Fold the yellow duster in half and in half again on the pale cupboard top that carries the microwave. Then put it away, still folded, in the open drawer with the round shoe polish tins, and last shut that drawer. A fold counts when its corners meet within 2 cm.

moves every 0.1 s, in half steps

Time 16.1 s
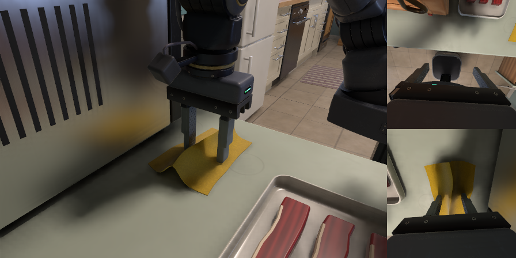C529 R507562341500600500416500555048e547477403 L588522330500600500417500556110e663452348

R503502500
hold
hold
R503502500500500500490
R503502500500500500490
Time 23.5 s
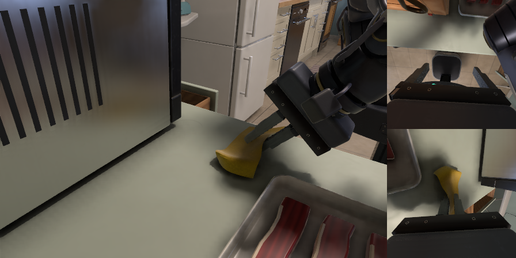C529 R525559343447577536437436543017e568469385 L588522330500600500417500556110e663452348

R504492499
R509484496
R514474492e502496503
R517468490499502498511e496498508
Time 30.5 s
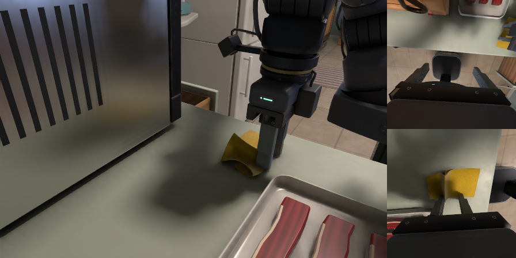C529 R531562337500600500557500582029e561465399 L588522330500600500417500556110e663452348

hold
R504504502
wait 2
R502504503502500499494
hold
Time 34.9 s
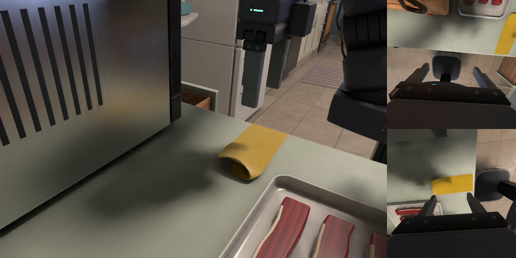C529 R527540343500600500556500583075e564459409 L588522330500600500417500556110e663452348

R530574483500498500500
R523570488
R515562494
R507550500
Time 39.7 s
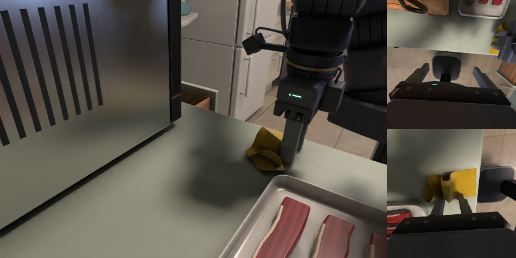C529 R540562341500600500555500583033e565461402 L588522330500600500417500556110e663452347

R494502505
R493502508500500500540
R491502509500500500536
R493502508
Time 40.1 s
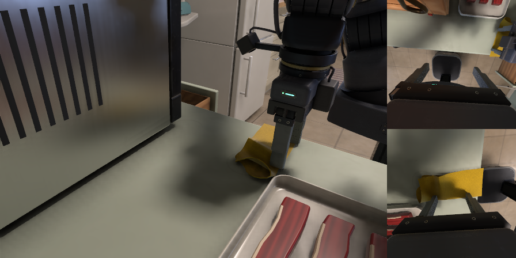C529 R538562342500600500555500583076e564461403 L588522330500600500417500556110e663452348

R496500505498500501500
R498500504497500502500
R501498504495500504500
R500498503495500504511
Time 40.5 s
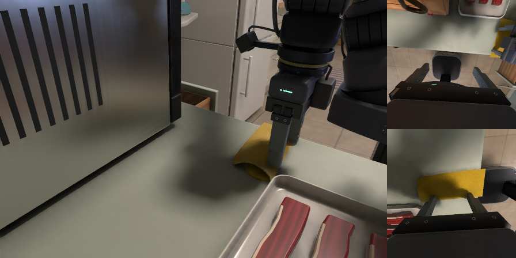C529 R537561342499600498555503583084e564461404 L588522330500600500417500556110e663452348

R499498498
R496500495498500501512
R493500490
R495502489
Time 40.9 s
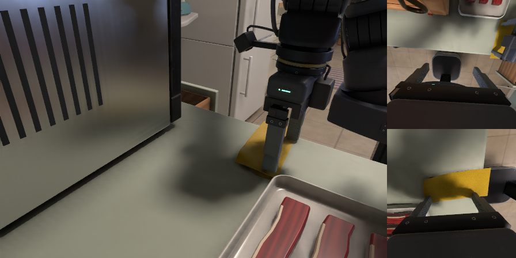C529 R536561341498600497555503583100e564461404 L588522330500600500417500556110e663452348

R496502491500500500500
R499502496502500499497
R502504499503500498490
R502504499503500498490
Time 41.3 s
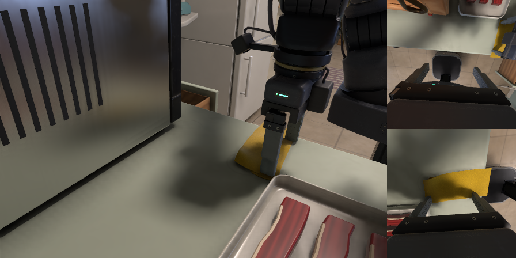C529 R536562340500600500556501583100e563462402 L588522330500600500417500556110e663452348

R502504499502500499490
hold
R504502502500500500509
hold
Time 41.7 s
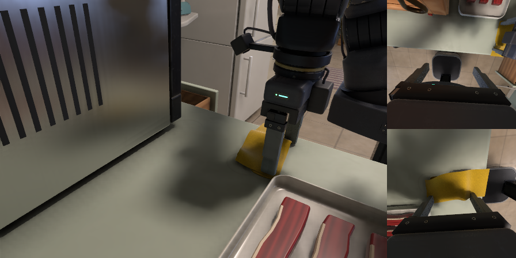C529 R535562340500600500556500583090e563463402 L588522330500600500417500556110e663452348

hold
hold
hold
hold
R502488503
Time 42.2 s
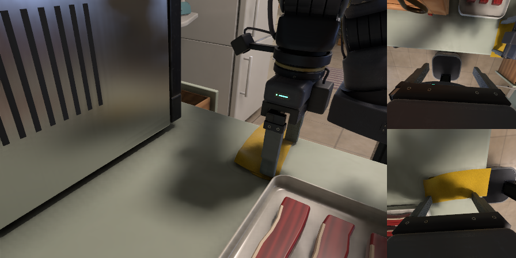C529 R536562340500600500556500583099e563463402 L588522330500600500417500556110e663452348

R504472505500500500490
R504450509500500500480
R505440514e507484530
R505458511
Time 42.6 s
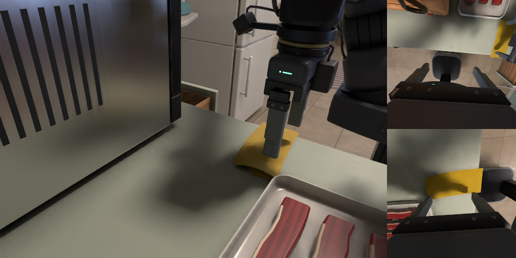C529 R536555341500600500556500583098e565460406 L588522330500600500417500556110e663452348

hold
hold
hold
hold
hold
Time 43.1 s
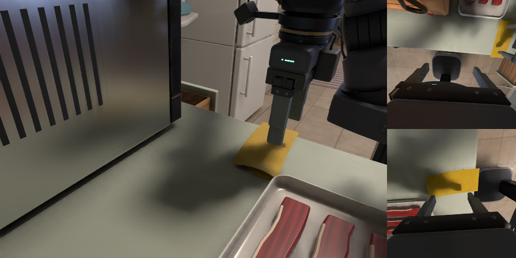C529 R536552342500600500556500583080e565459407 L588522330500600500417500556110e663452348

R478500484
R451500464
R433504450
R429504448500500500497
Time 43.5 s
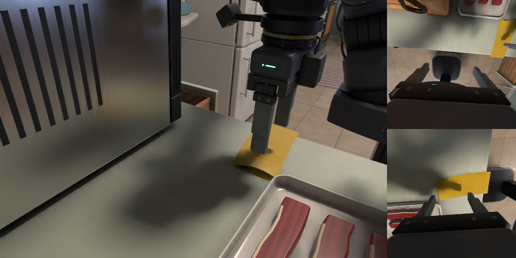C529 R528552336500600500556500583080e561465401 L588522330500600500417500556110e663452348

R428504446
R428502446498502501500
R432502448
R435502451
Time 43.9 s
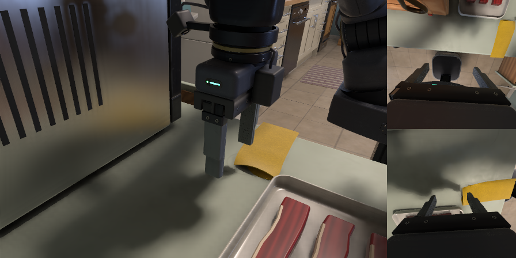C529 R512553324501600500556499583077e555479388 L588522330500600500417500556110e664452348

R444502457
R454502464
R475500479
hold
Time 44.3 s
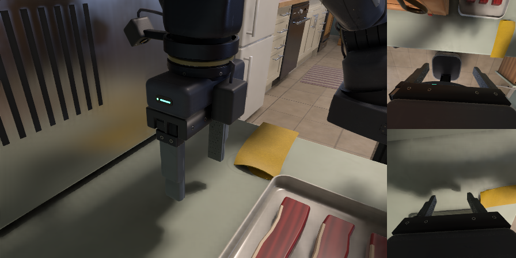C529 R503554317501600500556499583077e552495378 L588522330500600500417500556110e664452348

hold
hold
R520496517500502500460
R540494535500502500460
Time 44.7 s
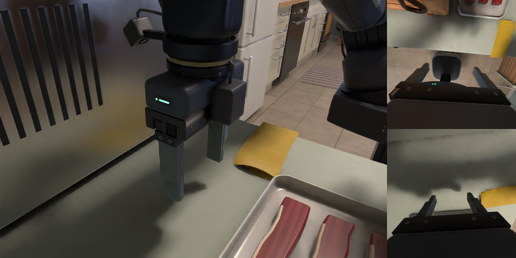C529 R504554318500600500557500582077e553492379 L588522330500600500417500556110e664452348

R558492549500500500460
R570494558
R577494565500500500460
R584494570500500500460e529424573
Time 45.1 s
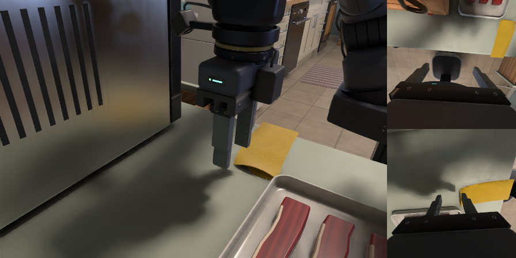C529 R517553329500600500557500582041e558472393 L588522330500600500417500556110e663452348

R584494570500500500473
R580494568502500499500
R576498563
R567506555
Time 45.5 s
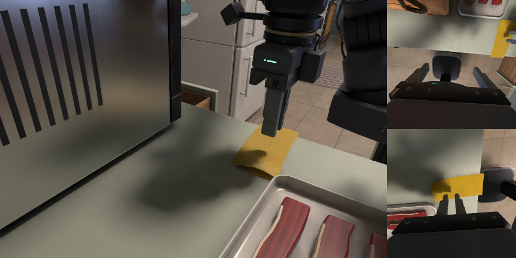C529 R533552343500600500557500582014e564460407 L588522330500600500417500556110e663452348

R552518544
R528532524
R511538509
R503532500
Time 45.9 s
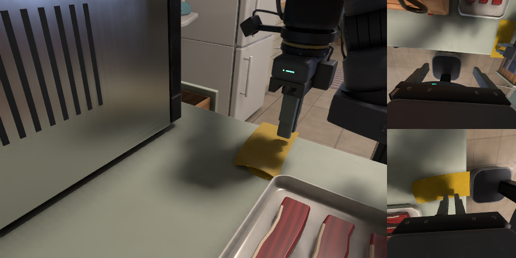C529 R540558349500600500557500582014e566458410 L588522330500600500417500556110e663452348

R503522500
R501514502
R504508505
R508504511
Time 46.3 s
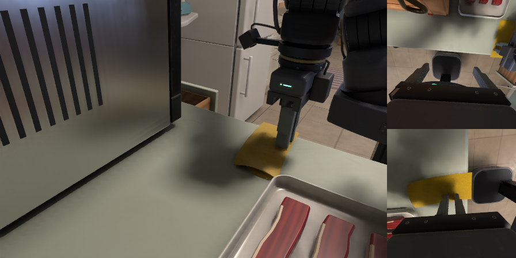C529 R540562349500600500557500582014e565459409 L588522330500600500417500556110e663452348

R513502521
R514500522
R511496519
R508480511
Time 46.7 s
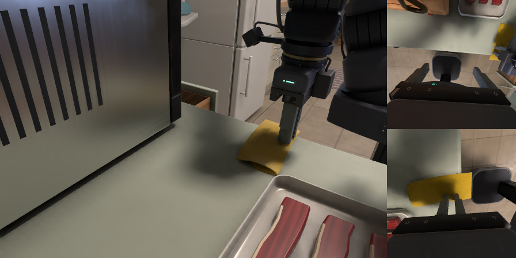C529 R542562352500600500557500582014e567457411 L588522330500600500417500556110e663452348

R504472505
R503480500
hold
R502496499
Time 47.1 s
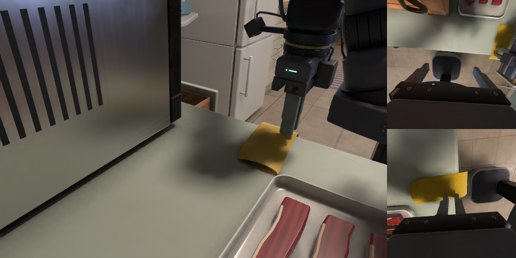C529 R542558353500600500557500582014e568456413 L588522330500600500417500556110e663452348

hold
hold
hold
R495470506485492503505
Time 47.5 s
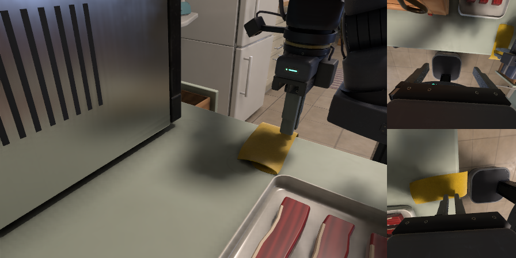C529 R542558353500600500556500583014e568456413 L588522330500600500417500556110e663452348

R489442513472484506515
R493442520466482508500
R500466520466482508527
R507484520465484506500
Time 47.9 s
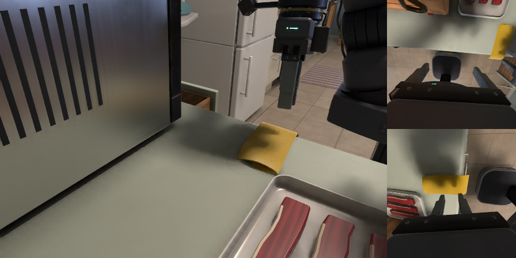C529 R540548356497597478546521586032e573451429 L588522330500600500417500556110e663452348

R513492521464484504521
R514496522465484503500
R514496522465484503512
R514496522464484502500
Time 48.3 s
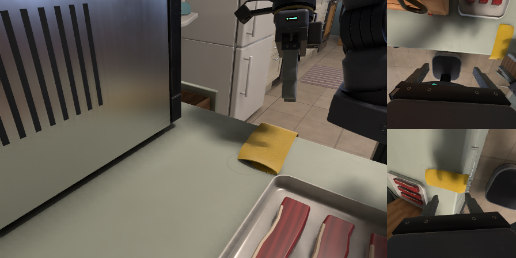C529 R542547360498589454536544583066e578449441 L588522330500600500417500556110e663452347

R515496524463486500512
R515496524462486498500
R514496522463486497510
R511500519462486496500
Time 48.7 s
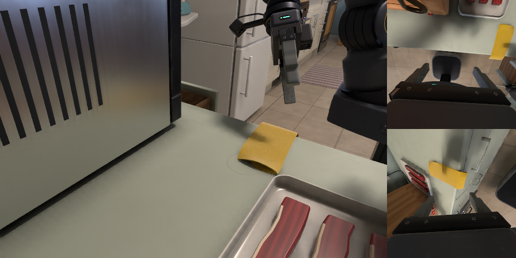C529 R545547366506571430528566569088e581449445 L588522330500600500417500556110e663452347

R511510515461488494503
R505530506462490493500
R501548502464490492500
R498556497466490490500
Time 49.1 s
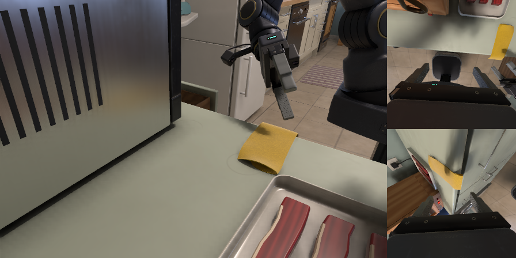C529 R546555367516549414528581552091e567455442 L588522330500600500417500556110e663452347

R498550497471494491500e399570494
R502532499484496495500
hold
hold
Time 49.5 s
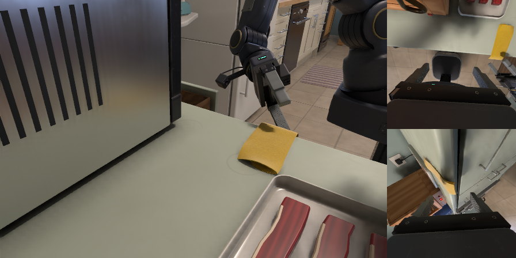C529 R545560367520539410530585544091e554464441 L588522330500600500417500556110e663452347

hold
R498510494500500500475
R493520488500500500460
R489522481500500500460
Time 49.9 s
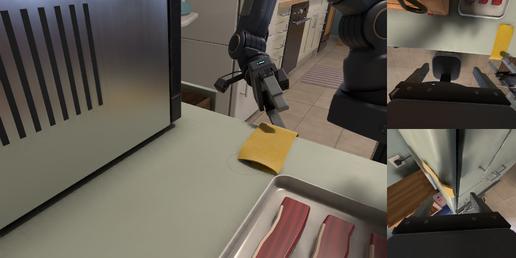C529 R544563365520539410530585544091e551466440 L588522330500600500417500556110e663452347

R486514478500500500460
R486504478
R489494481
R495482489
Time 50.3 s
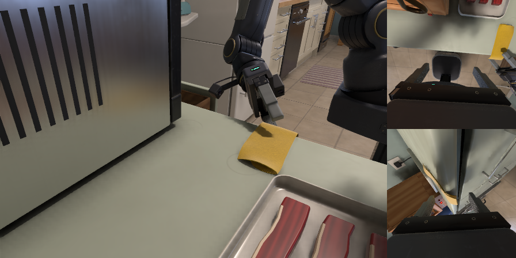C529 R541564361520539410530585544084e549469438 L588522330500600500417500556110e663452347

R500474497500500500466
R506470501
R505472504500500500490
R505478504
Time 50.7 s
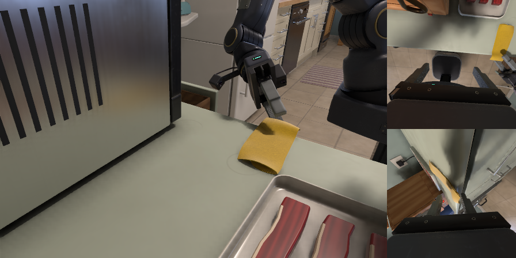C529 R541558361520539410531584544045e553465439 L588522330500600500417500556110e663452347

R504484502498500501482
R505496504
R505508506501500502481
R505514506
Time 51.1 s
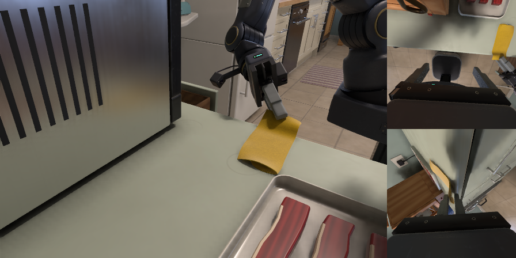C529 R542558362520540410530585544013e554464439 L588522330500600500417500556110e663452347

R506514505500500500500
R506510505
hold
hold
hold
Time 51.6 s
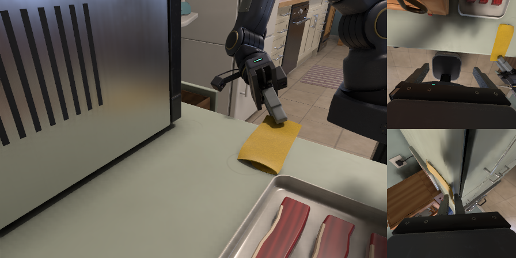C529 R542560363520539410530585544013e552466439 L588522330500600500417500556110e663452347

R504502502500500500497
hold
R504502502
hold
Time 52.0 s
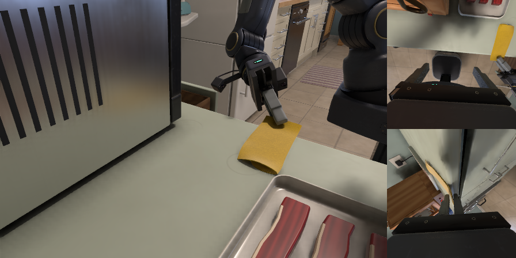C529 R543561363520539410530585544009e552466439 L588522330500600500417500556110e663452347

R503498500500500500497
hold
R501498502501500502497
hold
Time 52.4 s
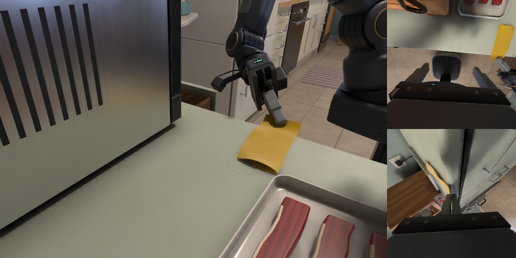C529 R542561363520540410530585544003e552466439 L588522330500600500417500556110e663452347

R503498500500500500500
R503498500500500500507
hold
R503494500
R502470499502502499500
R500440497
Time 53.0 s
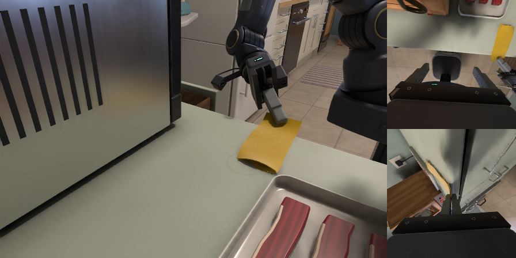C529 R542559363519540410531584544003e554464440 L587522330500600500417500556110e663452347

R497412492503502498500
R489400485505504496500
R479396475506506495500
R471400464508506494500
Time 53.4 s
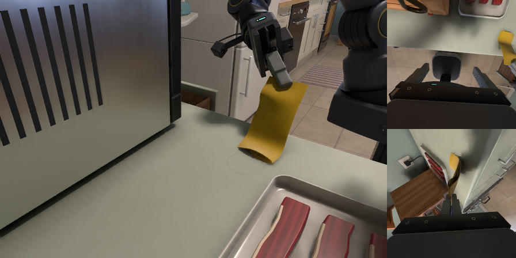C529 R540540360518543411534582547003e569454442 L588522330500600500417500556110e663452347

R459414448507506492500
R450432435505506494500
R446456430504506495500
R448476432503504498500
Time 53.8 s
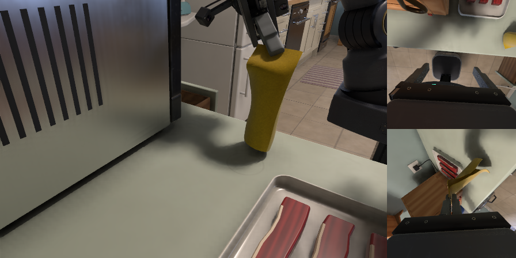C529 R530525347516547413539578549003e570453440 L588522330500600500417500556110e663452347

R459490443502504499500
R468492456502502499500
R484494475
hold
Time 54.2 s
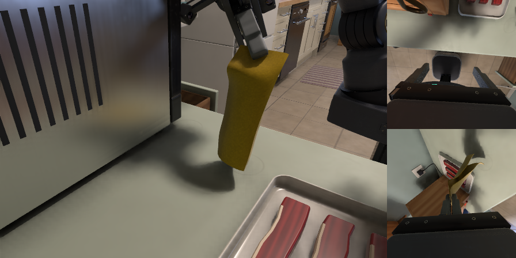C529 R522524338516548414541576550003e563456434 L588522330500600500417500556110e663452348

hold
hold
hold
hold
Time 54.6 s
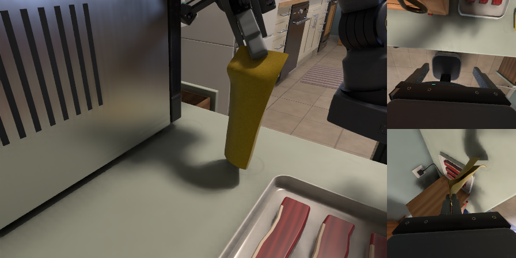C529 R522524338516548414541577550003e563456434 L588522330500600500417500556110e663452348

hold
hold
hold
hold
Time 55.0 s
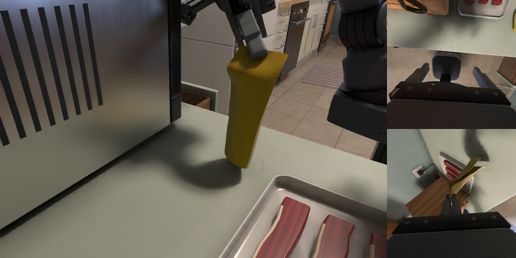C529 R522524338516548414541577550003e563456434 L588522330500600500417500556110e663452348

hold
hold
hold
hold
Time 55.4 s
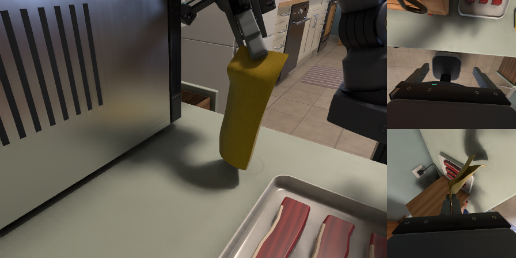C529 R522524338516548414541577550003e563456434 L588522330500600500417500556110e663452347

hold
hold
R490500503498504501500
R478500504
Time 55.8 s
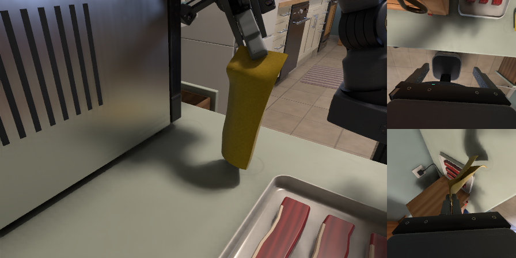C529 R522524338515547413541577549003e563456434 L588522330500600500417500556110e663452348

R474502504498504501500
R475504503
R487506502
R496508501
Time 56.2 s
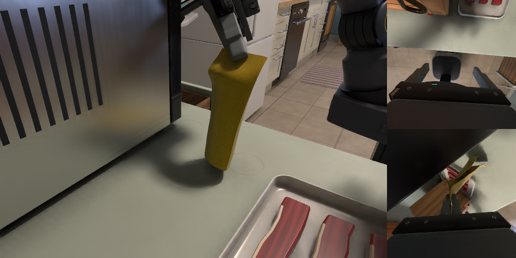C529 R516525338514547413542577548003e561458433 L588522330500600500417500556110e663452348

R509510499
R519510499
R529508499
R536508498
